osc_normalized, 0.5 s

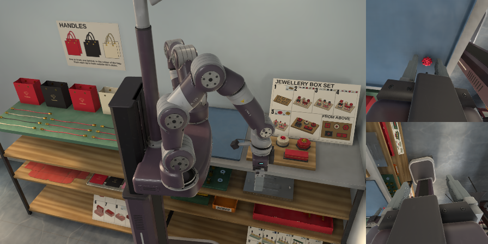R 329 -117 251, 0 0 -100, 0 -100 0, 94. L -14 345 25, 0 -1 -100, -15 -99 1, 44. Base. Camera 245 -1033 1122, -15 81 -57, 99 15 -6

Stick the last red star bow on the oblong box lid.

[0.000, 0.000, 0.000, 0.000, 0.000, 0.000, -1.00, -0.003, 0.002, -0.020, 0.000, 0.000, 0.000, 0.13, 0.000, 0.000, 0.000]
